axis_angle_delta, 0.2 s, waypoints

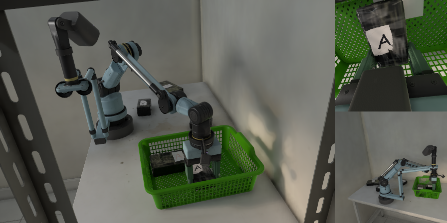R 290 -431 50, 0 0 -100, 100 7 0, 65. Camera 171 -1023 581, 5 89 -45, 99 -10 -9

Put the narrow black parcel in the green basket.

position: 0.0 0.0 -1.9; rotation: 0.97 0.22 0.07 0.1; gripper: 5.5
